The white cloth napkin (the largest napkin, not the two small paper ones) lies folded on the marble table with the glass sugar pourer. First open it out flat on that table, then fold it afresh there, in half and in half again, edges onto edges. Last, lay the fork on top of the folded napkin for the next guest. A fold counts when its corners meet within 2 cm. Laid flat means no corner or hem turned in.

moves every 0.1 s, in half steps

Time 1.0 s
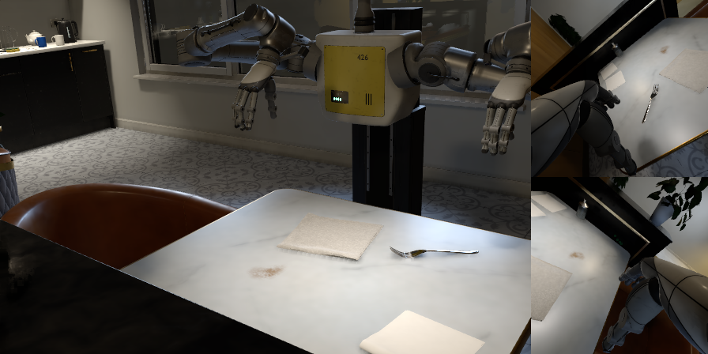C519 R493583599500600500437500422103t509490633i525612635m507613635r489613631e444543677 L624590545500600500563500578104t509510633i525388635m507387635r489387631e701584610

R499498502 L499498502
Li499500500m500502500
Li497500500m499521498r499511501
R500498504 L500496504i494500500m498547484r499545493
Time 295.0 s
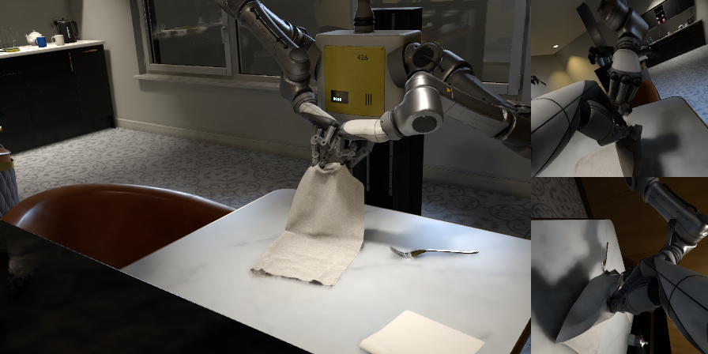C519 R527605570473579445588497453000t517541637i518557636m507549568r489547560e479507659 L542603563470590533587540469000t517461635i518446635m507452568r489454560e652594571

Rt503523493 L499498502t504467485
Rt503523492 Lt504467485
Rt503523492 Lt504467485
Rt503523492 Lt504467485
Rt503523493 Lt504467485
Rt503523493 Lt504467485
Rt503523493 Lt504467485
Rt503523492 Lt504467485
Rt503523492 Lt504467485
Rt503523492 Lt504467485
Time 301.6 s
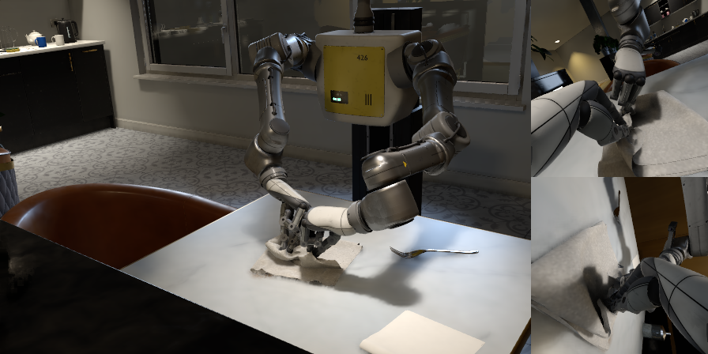C519 R505639528473579445588497453000t517542637i518556636m507549568r489547560e502547634 L517637519471590533587540470000t517461635i518446635m507452568r489454560e598593565

Rt503523492 Lt504467485
Rt503523493 L500496504t504467485
Rt503523493 Lt504467485
Rt503523493 Lt504467485
Rt503523492 Lt504467485
Rt503523492 Lt504467485
Rt503523492 Lt504467485
Rt503523493 Lt504467485
Rt503523493 Lt504467485
Rt503523493 Lt504467485
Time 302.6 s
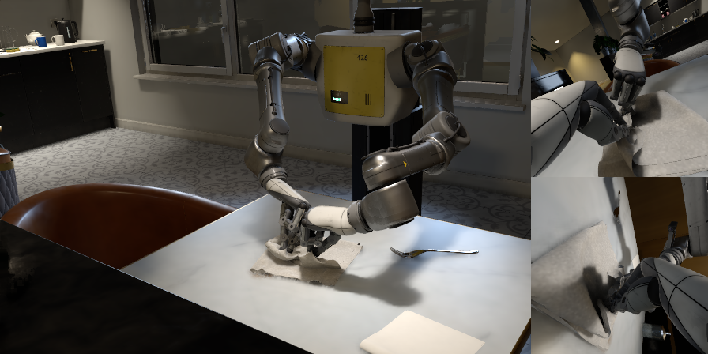C519 R505639528473579445588497453000t517542637i518556636m507549568r489547560e502547634 L517637519470590533587540470000t517461635i518446635m507452568r489454560e598593565

Rt503523492 Lt504467485
Rt503523492 Lt504467485
Rt503523492 Lt504467485
Rt503523493 Lt504467485
Rt503523493 Lt504467485
Rt503523493 Lt504467485
Rt503523492 Lt504467485
Rt503523492 Lt504467485
Rt503523492 Lt504467485
Rt503523493 Lt504467485
Rt503523493 Lt504467485
Rt503523493 Lt504467485
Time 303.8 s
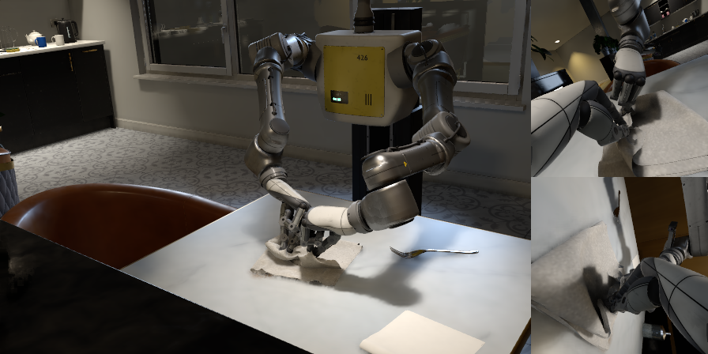C519 R505639528473579445588497453000t517542637i518556636m507549568r489547560e502547634 L517637519470590533587540470000t517461635i518446635m507452568r489454560e598593565

Rt503523492 Lt504467485
Rt503523492 Lt504467485
Rt503523492 Lt504467485
Rt503523493 Lt504467485
Rt503523493 Lt504467485
Rt503523493 Lt504467485
Rt503523492 Lt504467485
Rt503523492 Lt504467485
Rt503523492 Lt504467485
Rt503523493 Lt504467485
Rt503523493 Lt504467485
Rt503523493 Lt504467485
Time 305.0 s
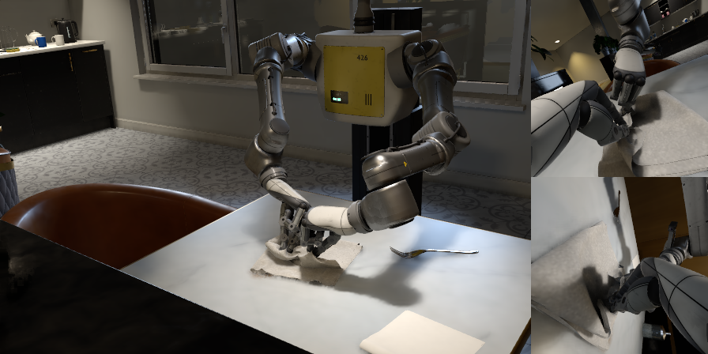C519 R505639528473579445588497453000t517542637i518556636m507549568r489547560e502547634 L517637519470590533587540470000t517461635i518446635m507452568r489454560e598593565

Rt503523492 Lt504467485
R502494507t503523492 L502494507t504467485
R503486510t503523492 L505488510t504467485
R505476515t503523493 L509478516t504467485
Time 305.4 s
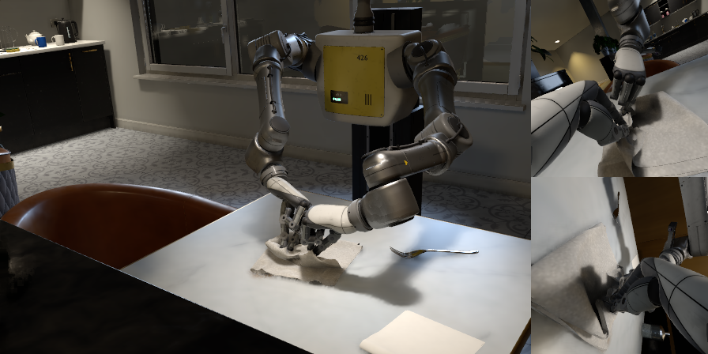C519 R505638529473579445588497453000t517541637i518556636m507549568r489547560e502545635 L518636520471590533587539469000t517461635i518446635m507452568r489454560e600593565

R509464521t503523493 L513466522t504467485e537506497
R514456525t503523493 L518458526t504467485e546504496
R513452527t503525492i503480492 L519456529t504467485e546502498
R515452529t503528490i504477490 L518456532t504467485
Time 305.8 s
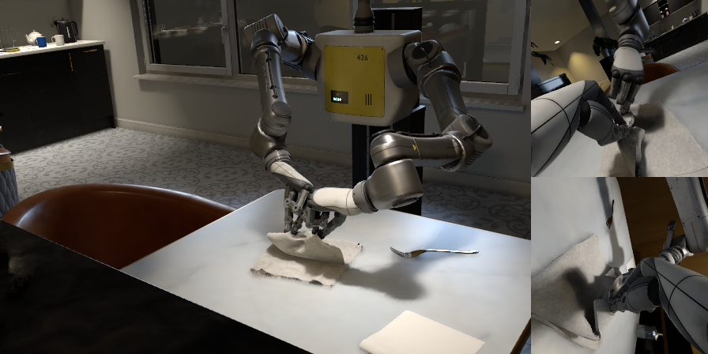C519 R508629533473579444588497453000t517542637i520556636m507549568r489547560e500535637 L521628525471590532587539469000t517461635i518446635m507452568r489454560e611595565

R515450534499498497500t503524492i503480492 L520452538t504467485i506532482
R517448539t503523492i502481492 L523448541t504467485
R518446541499498497500t503526491i504479491 L523448545t504467485
R521448545500498496500t504530489i505476489 L524450548t504467485
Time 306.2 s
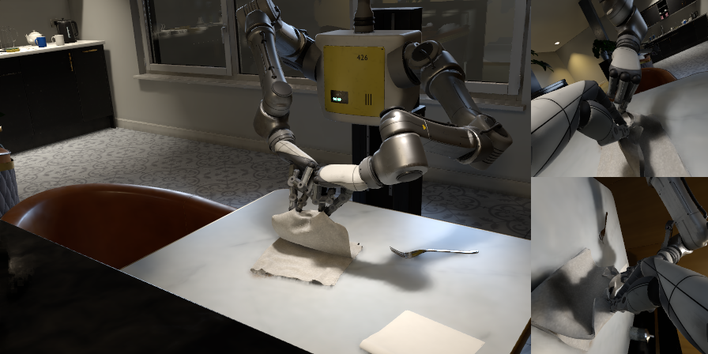C519 R512618540474578443588495454000t517542637i518556636m507549568r489547560e495523642 L526618533471590532587539470000t517461635i519446635m507452568r489454560e622596565

R523452547500498496500t504532487i505473487 L526452549t504467485
R522456549500496496500t505535485i506470485 L527456551t504467485
R524460550t505538483i507467483 L527460553t504467485
R527466553499498497500t505540482i507466481 L527466558t504467485
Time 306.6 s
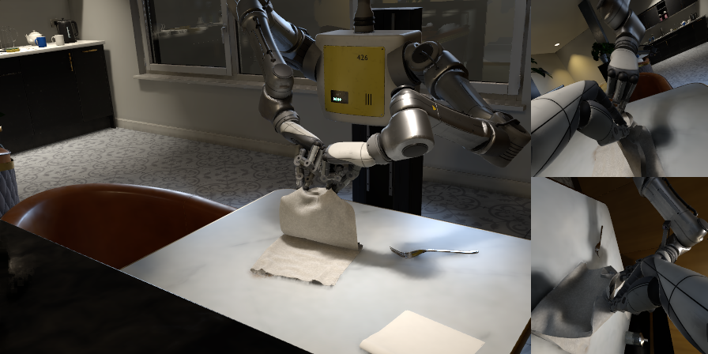C519 R517610550477578442589493455000t517542636i518555636m507549568r489547560e489513649 L531609543471590532587539470000t517461635i519446635m507452568r489454560e633595566

R528470556499496497500t505540482 L529470558t504467485
R525476557500496496500t505540482i507466482 L531474559t504467485e550492510
R526482555t505540482 L529482558t504467485
R525490552499498497500t505540482 L526490555t504467485
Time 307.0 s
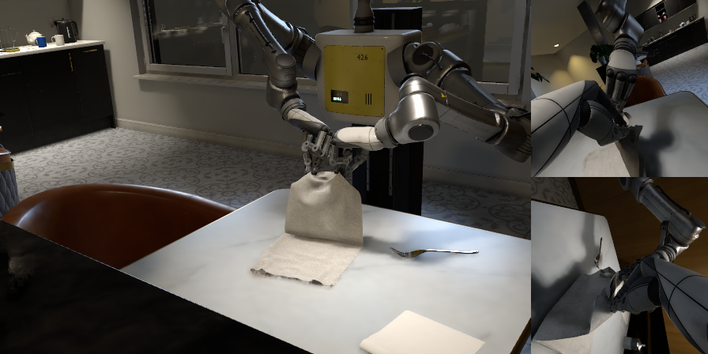C519 R523605561480578441590491457000t517542636i518555636m507549568r489547560e480509656 L538605555470590532587539470000t517461635i519446635m507452568r489454560e645594569

R524496550499498497500t505537484i506469484 L524496550t504467485
R520500542t503529489i504477489m500500499 L520500542t504467485
R516500532501498498500t503523493i503482493 L515500534t504467485
R509500521t503523493 L511500521t504467485
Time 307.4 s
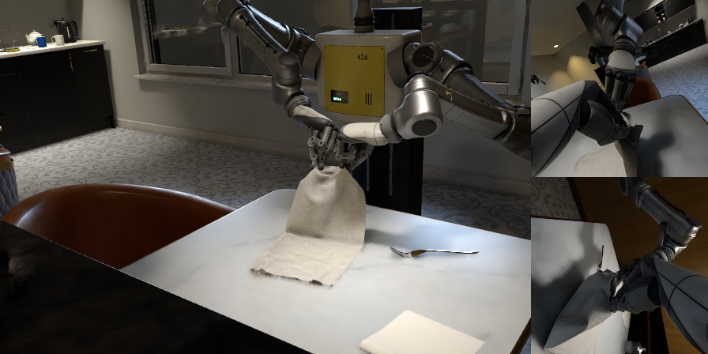C519 R526605568481578440590490458000t517542636i519556636m507549567r489547560e472512660 L541605563470590532587540470000t517461635i519446635m507452568r489454560e652595572

Rt503522493 Lt504467485
Rt503523492 L500498504t504467485
Rt503523492m500500501 Lt504467485
Rt503523492 Lt504467485
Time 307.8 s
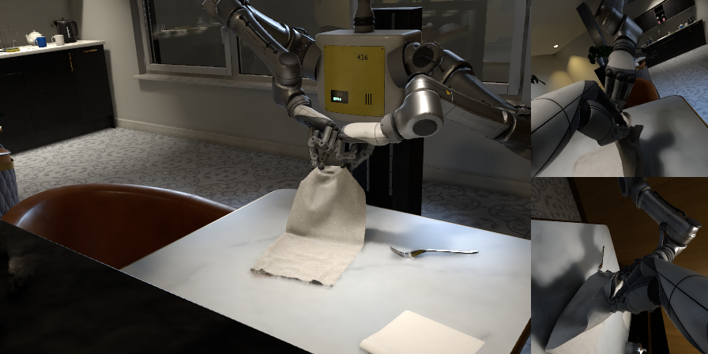C519 R527605569481578441590490458000t517542636i519556636m507549567r489547560e472512660 L542605563470590533587540470000t517461635i519446635m507452568r489454560e653595572

Rt503523493 Lt504467485
Rt503523493 Lt504467485
Rt503523493 L499500502t504467485
Rt503523492 L500500500t504467485
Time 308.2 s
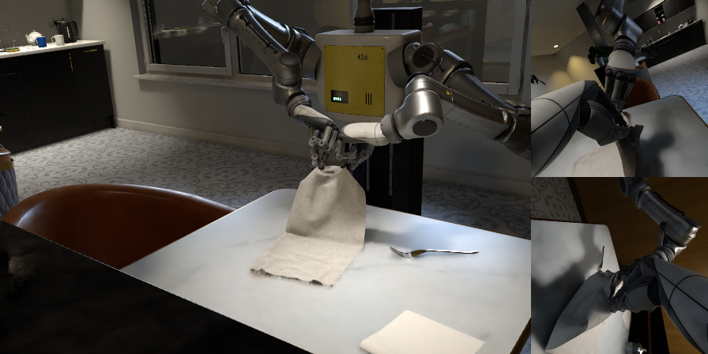C519 R527605569481578441590490458000t517542637i519556636m507549568r489547560e472512660 L542605563470590533587540470000t517461635i519446635m507452568r489454560e653595572

Rt503523492 Lt504467485
Rt503523492 Lt504467485
Rt503523493 Lt504467485
Rt503523493 Lt504467485
Rt503523493 Lt504467485
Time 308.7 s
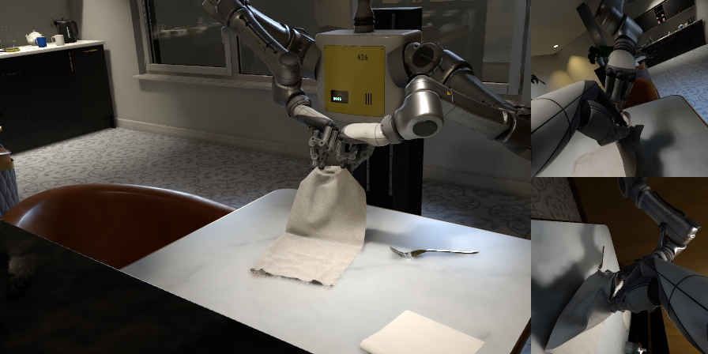C519 R527605569481578441590490458000t517542637i519556636m507549568r489547560e472512660 L542605563470590533587540470000t517461635i519446635m507452568r489454560e653595572

Rt503523492 Lt504467485
Rt503523492 Lt504467485
Rt503523492 Lt504467485
Rt503523493 Lt504467485
Rt503523493 Lt504467485
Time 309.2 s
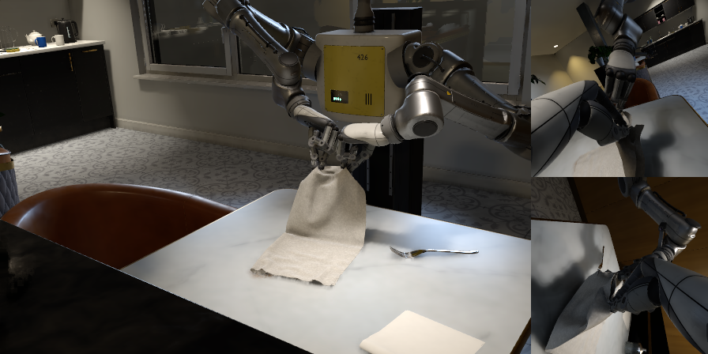C519 R527605569481578441590490458000t517542637i519556636m507549568r489547560e472512660 L542605563470590533587540470000t517461635i519446635m507452568r489454560e653595572

Rt503523493 Lt504467485
Rt503523492 Lt504467485
Rt503523492 Lt504467485
Rt503523492 Lt504467485
Rt503523493 Lt504467485
Rt503523493 Lt504467485
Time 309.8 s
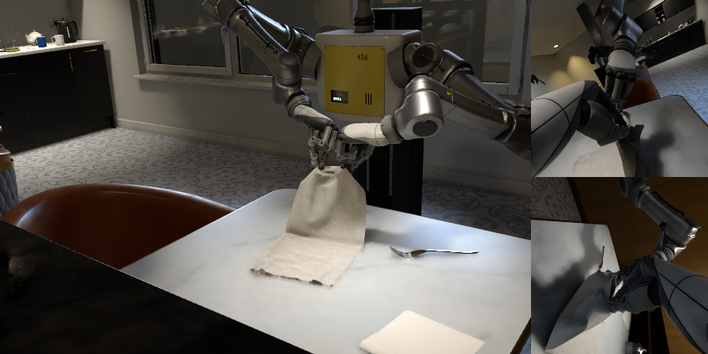C519 R527605569481578441590490458000t517542637i519556636m507549568r489547560e472512660 L542605563470590533587540470000t517461635i519446635m507452568r489454560e653595572

Rt503523493 Lt504467485
Rt503523492 Lt504467485
Rt503523492 Lt504467485
Rt503523492 Lt504467485
Rt503523493 Lt504467485
Rt503523493 Lt504467485
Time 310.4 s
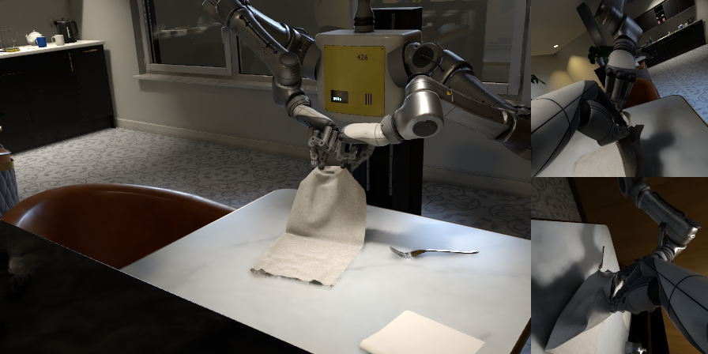C519 R527605569481578441590490458000t517542637i519556636m507549568r489547560e472512660 L542605563470590533587540470000t517461635i519446635m507452568r489454560e653595572

Rt503523493 Lt504467485
Rt503523492 Lt504467485
Rt503523492 Lt504467485
Rt503523492 Lt504467485
Rt503523493 Lt504467485
Rt503523493 Lt504467485
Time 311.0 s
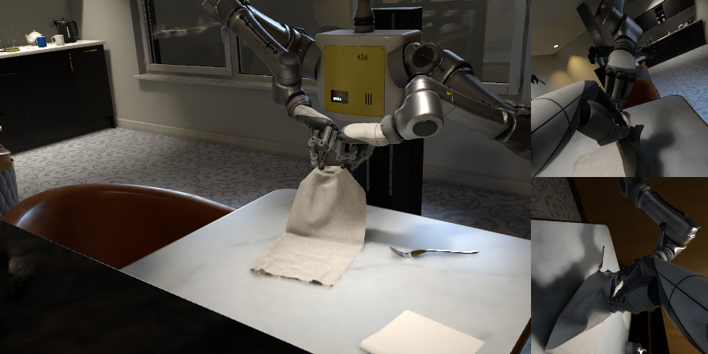C519 R527605569481578441590490458000t517542637i519556636m507549568r489547560e472512660 L542605563470590533587540470000t517461635i519446635m507452568r489454560e653595572

Rt503523493 Lt504467485
Rt503523492 Lt504467485
Rt503523492 Lt504467485
Rt503523492 Lt504467485
Rt503523493 Lt504467485
Rt503523493 Lt504467485
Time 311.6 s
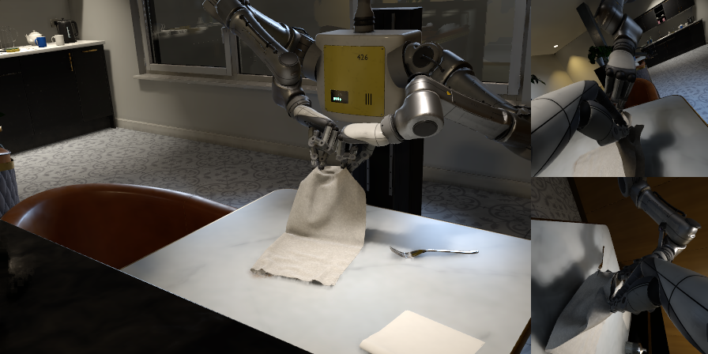C519 R527605569481578441590490458000t517542637i519556636m507549568r489547560e472512660 L542605563470590533587540470000t517461635i519446635m507452568r489454560e653595572

Rt503523493 Lt504467485
Rt503523492 Lt504467485
R495500496t503523492 L495498496t504467485
R491502486t503523492 L491500486t504467485
R484504470499498497500t503523493 L483504472t504467485
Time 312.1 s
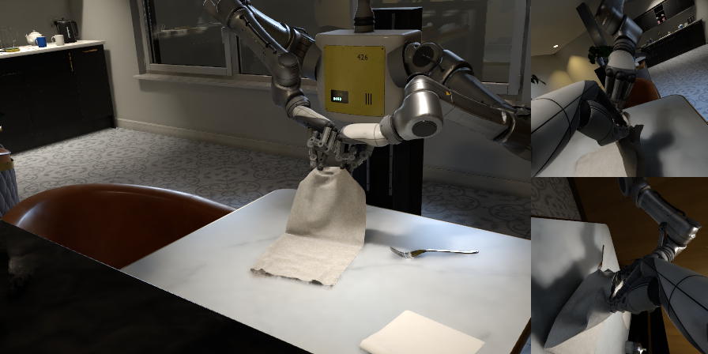C519 R526606567481578440590490458000t517542637i519556636m507549568r489547560e473512659 L541605561470590533587540469000t517461635i519446635m507452568r489454560e651595571

R476508457t503523493 L475506458t504467485
R471514448t503524492i502481492 L473512449t504467485
R469518445498500499500t503524492 L471518446t504467485
R471524446t503527490i503477490 L473524449t504467485
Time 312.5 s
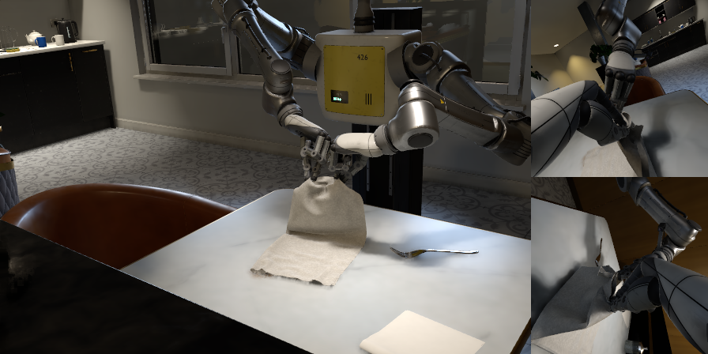C519 R520609556483578440590488459000t517543636i519557636m507549568r489547560e479514654 L536608551470590533587540470000t517461635i519446635m507452568r489454560e642596569

R471528448t504530488i504473488 L470526450t504467485
R474534451t504533486i505471485 L471530453t504467485
R475536454t505537484i506469484 L474534456t504467485
R477538459t505540482i506467482 L478538462t504467485
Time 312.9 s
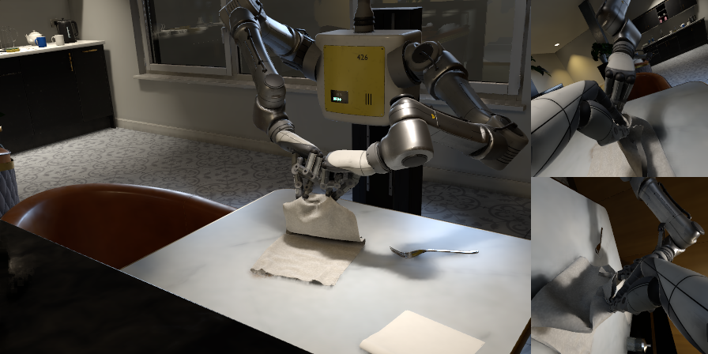C519 R515616545483578440590488459000t517542636i518556636m507549568r489547560e485521647 L530615540470590533586540470000t517461635i519446635m507452568r489454560e631598567

R478540464t505539482 L479540464t504467485
R481542467t505539482 L481540465t504467485
R482542468t505539482 L481540467t504467485
R485542473t505539482 L483540472t504467485
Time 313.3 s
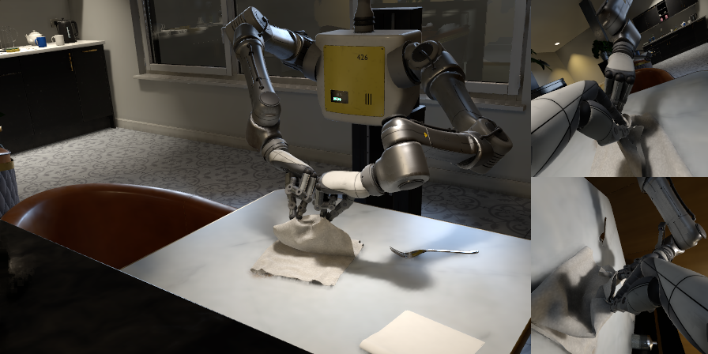C519 R510625537483578440590488459000t517542636i519556636m507549568r489547560e488532642 L526624532470590533586540469000t517461635i519446635m507452568r489454560e622599566

R485540477t505539482 L487540478t504467485
R489536483t505538484i506468483 L489536483t504467485
R492532486t504532487i504473487 L491532486t504467485
R492530488t504532487 L492528488t504467485
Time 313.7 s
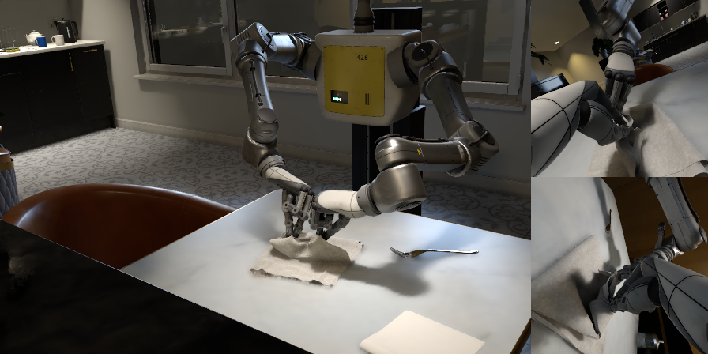C519 R508633532483578440590488459000t517542636i519556636m507549568r489547560e490542639 L523632528470590533586540470000t517461635i519446635m507452568r489454560e615600566

R493530491t503523492i503481492m500500499 L492528488t504467485
R494526493t503522493i503482493 L494524493t504467485
R497516497t503523493 L495516496t504467485
R498508499t503523493 L498506499t504467485
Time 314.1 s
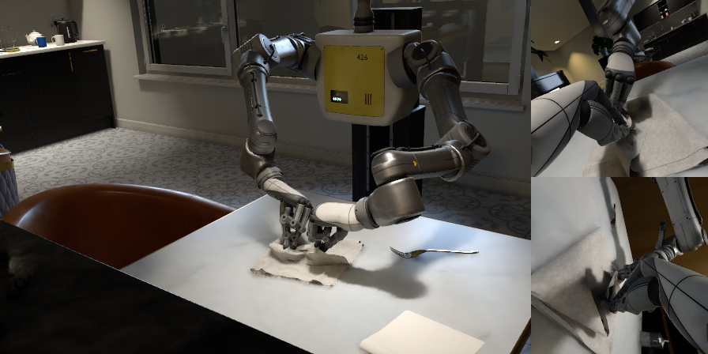C519 R507639530483578440590488459000t517542637i518555636m507549567r489547560e492548637 L522638525470590533587540470000t517461635i519446635m507452568r489454560e610600567

R499500502t503523492m500500501 Lt504467485
Rt503523492 Lt504467485
Rt503523492 Lt504467485
Rt503523492 Lt504467485
Rt503523492 Lt504467485
Rt503524492 Lt504467485
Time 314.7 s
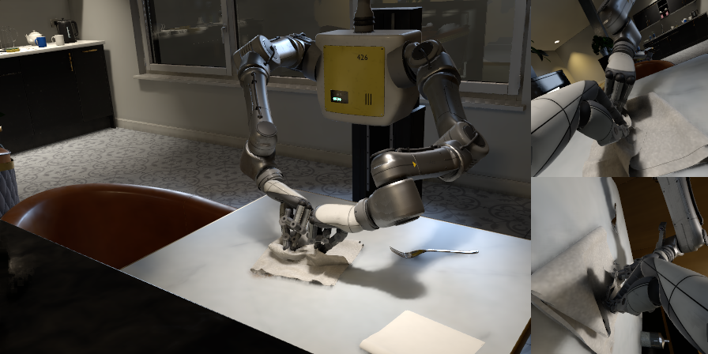C519 R507639530483578440590488459000t517541637i518555635m507549568r489547560e492549637 L522638525470590533587540470000t517461635i519446635m507452568r489454560e610600567

Rt503524492 Lt504467485
Rt503524492 Lt504467485
Rt503524492 Lt504467485
Rt503524492 Lt504467485
Rt503524492 Lt504467485
Rt503524492 Lt504467485
Rt503524492 Lt504467485
Rt503524492 Lt504467485
Rt503524492 Lt504467485
Rt503524492 Lt504467485
Rt503524492 Lt504467485
Rt503524492 Lt504467485
Rt503524492 Lt504467485
Rt503524492 Lt504467485
Rt503524492 Lt504467485
Rt503524492 Lt504467485
Rt503524492 Lt504467485
Rt503524492 Lt504467485
Rt503524492 Lt504467485
Rt503524492 Lt504467485
Rt503524492 Lt504467485
Rt503524492 Lt504467485
Rt503524492 Lt504467485
Rt503524492 Lt504467485
Rt503524492 Lt504467485
Rt503524492 Lt504467485
Rt503524492 Lt504467485
Rt503524492 Lt504467485
Rt503524492 Lt504467485
Rt503524492 Lt504467485
R498498506t503521493i503485494m500499501r500499501 L501498503t503470487i505528485r500500501
R495498507t501509496i501497498m500498505r500498505 L504498501t501485494i502511494m500501505r500501505
R493496506t499495498i497511500m500500507r500500507 L506496500t499502499i498491500m500502508r500500507
R492496505t499489498i497513499m500499509r500498509 L508496501t499508500i498485500m500500507r500502509
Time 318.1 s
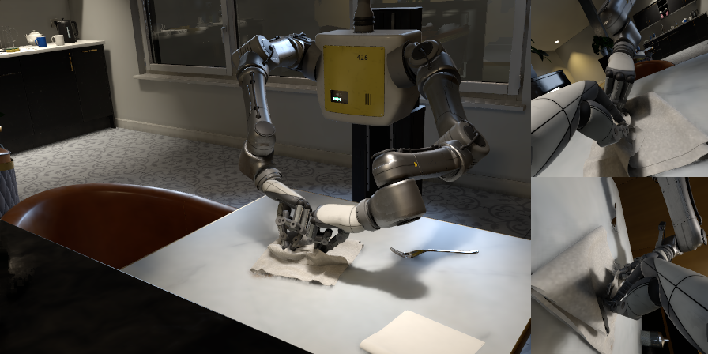C519 R506639530483578440590488459000t517541635i518561635m507548574r489546566e491549637 L522638524470590533587540470000t517460633i518442635m507453574r489454566e610600567

R493498508t498488499i497513500m500499508 L508498501t498511501i497485500m500500504
R493498508t499493500i499507500m500499504r500498504 L508498501t499507500i499490500m500500502
R493496506i500502500m499500502 L506496500t500502500i500497500m500500502
R495494507 L506492500m500500502
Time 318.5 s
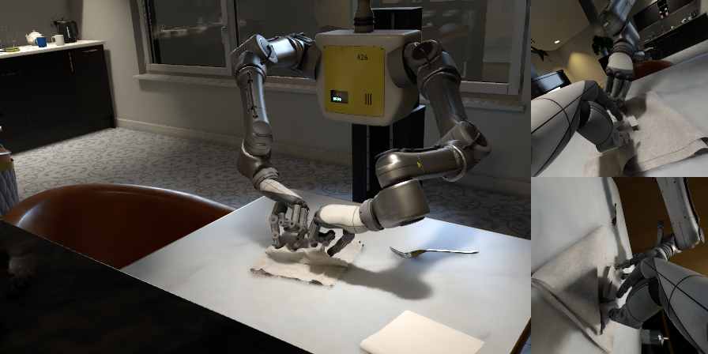C519 R504639531483578440590488459011t515531634i517570635m507547580r489543571e490548638 L524638524470590533587540470011t515469634i517429635m507453578r489456571e611600567

R496490505 L504488500i500501500m500500502
R497486503t500501500 L503484499m500500502
R494478500 L499478497e491482495
R493470497i499500500 L500470496e491476490
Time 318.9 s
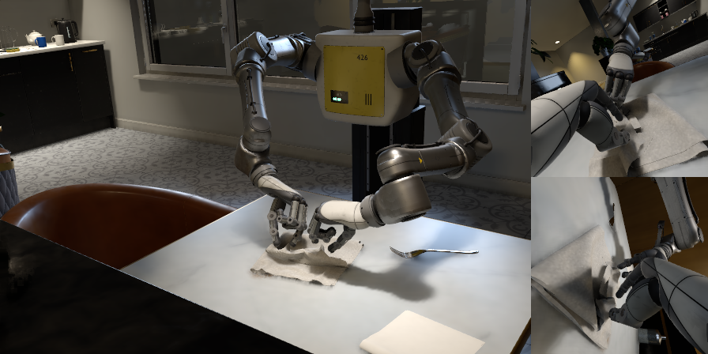C519 R503636531483578440590488459010t515532634i517570635m506547581r489543571e490547638 L524635523470590532587540469011t515469634i517430635m507453580r489456571e611598566

R492464499 L503466493494500498500
R490464503500502500500 L503466497490500494500
R490466509500506500500 L504466500484500492500
R491468514500508500500 L509468504476502489500
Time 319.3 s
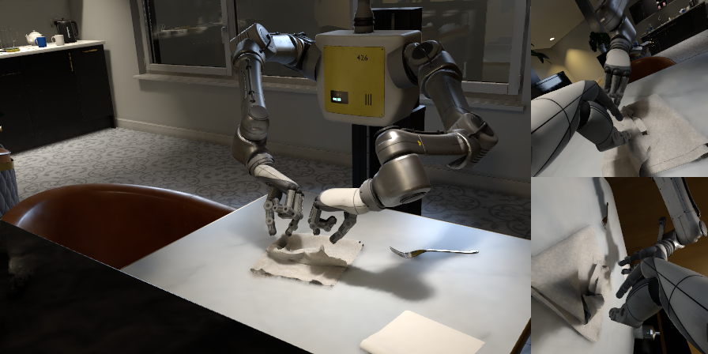C519 R501629531481578440589488457010t515532634i516570635m506547581r489543571e490541639 L525629521475593525588533466011t515469634i517430635m507453580r489456571e614594564

R490468515500508500500 L510470506473502487500
R489470517502508501500 L510472506473502486500
R492474516502506501500 L509476505477502487500
R493480512500506500500 L507482505482502491500
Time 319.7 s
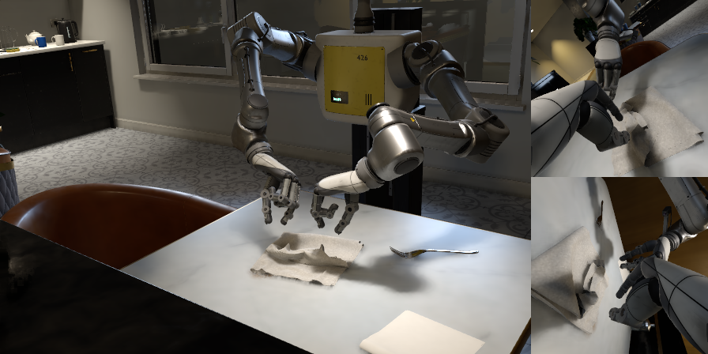C519 R499624534478578442587489452010t515532634i516570635m506547581r489543572e488534641 L528624521484598508590518460011t515468634i517430635m507453580r489456571e620591563

R495488507 L505488504489500496500
R498494506
R500498504
hold
Ri501500500
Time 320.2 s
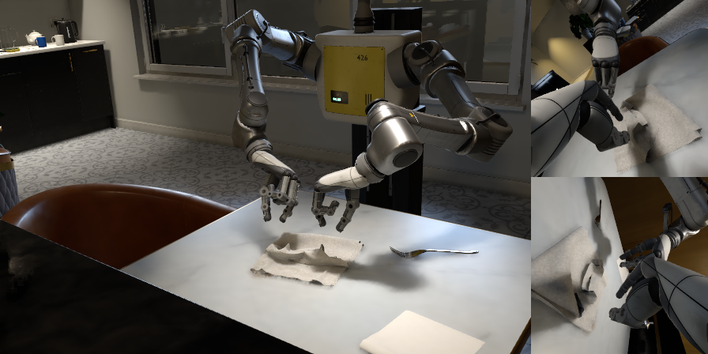C519 R499623534478578442586488451010t515532634i516570635m506547581r489543572e488532642 L528623521485599504590515460011t515468634i517430635m507453580r489456571e621590563

R503500510t501504500i501497500 L499500508497500501500t501497500i500502500
R509504521498498499500t501505500i501496500 L498502516493498502500t501496500i500503500
R520512538497498497500t501505500i500496500 L497508529483496504500t501496500i500503500
R532522557498496495500t501505500i500496500 L494514543474496507500t501496500i500503500
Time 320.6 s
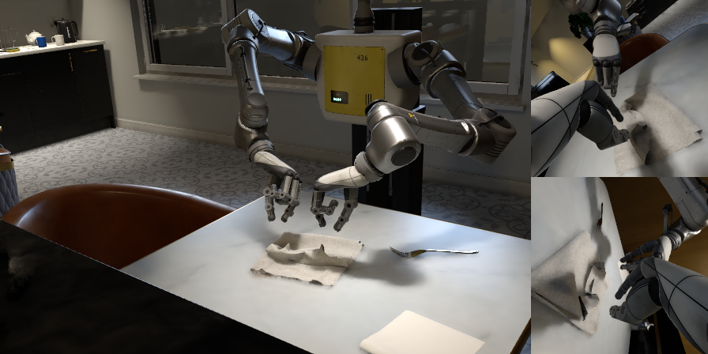C519 R501624537479578441587487452004t516536634i518566635m506547581r489543572e484532644 L528624523484599499591515460006t516465634i517433635m507453580r489456571e625592564

R537528570496494494500t501504500i500496500 L493520553469494509500t501496500i500503500
R540530573497494492500t501504500i500496500 L493522557468494511500i500504500
R535534565497494492500t501504500i500496500 L493524553470494510500t500497500i500504500
R527540547t501504500i500496500 L493526547475496510500t500497500i500504500
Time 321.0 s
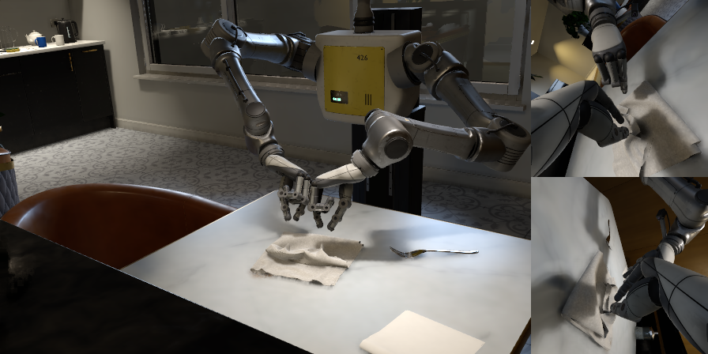C519 R509631551484577438588482455000t517542634i518562636m506547581r489543572e467539652 L526629533478595476591512461000t517461634i517437635m507453580r489456571e637600569

R518548531t500504500i500495500 L492532538480498507500t500497500i500504500
R513550518499498497500t500503500i500495500 L494536528t501496500i501504500
R506546511t500503499i500497499 L493538519i501504500
R502536507t501514495i502486495m501500497r500501498 L493538512t501496500i501504500
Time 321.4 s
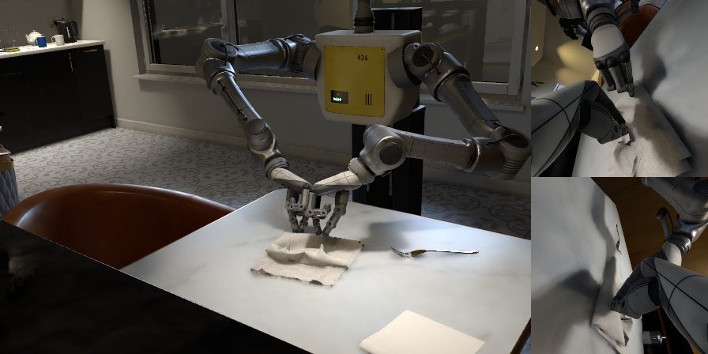C519 R512641555486577438588481456000t517544635i518558636m506547581r489543572e462552654 L524636538475591468591511461000t517457634i518441636m507453580r489456571e639607573

R500524504t503525490i505476489r500500497 L494534510t500498499i500503499
R500514504t504532485i506469484m500500496r500500497 L495524507t501487496i502513495m500500498r500500498
Rt503531485m500500497r500500497 L498512506t502484494i503516494m500500496r500500497
Rt503530485m500500497r500500497 Lt501494498i501506498r500500497
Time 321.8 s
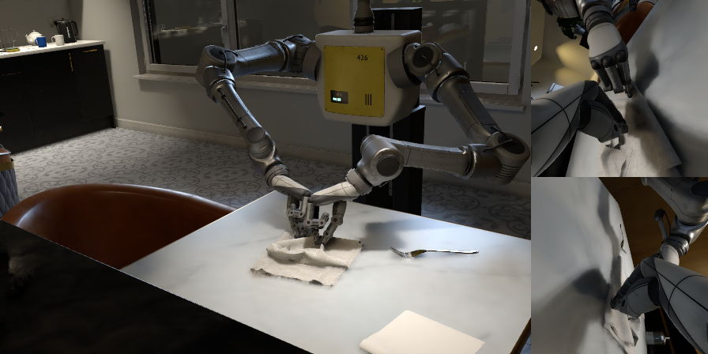C519 R512645555486577438588481457000t518547634i518557636m507547576r489544568e461556654 L523642539475591468591511461000t518454634i519444635m507453578r489456569e639610574

R499500502t503529485m500500497r500500497 Lt500497499i499504499m500500497r500500497
Rt504529485m500500497r500500497 Lt501498499i499503499m500500497r500500497
Rt504529485m500500497r500501497 Lm500500497r500499497
Rt503529485m500500497r500501497 L499500502
